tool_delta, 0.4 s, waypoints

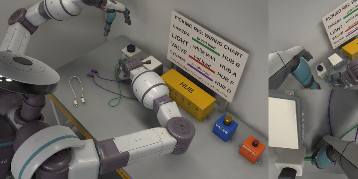R -76 1161 1260, -31 13 94, -15 97 -19, 0, tips 16 55 152, 24 74 156, 8 56 79. L -86 903 1237, 0 100 0, -75 0 -66, 119, tips 22 14 152, 30 -130 154, 6 -130 154. Base. Camera 1209, 0 74 67, 100 0 0

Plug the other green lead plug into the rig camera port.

R506498502500500499501t509527488i506467486m500500500 L500499501 B500500500
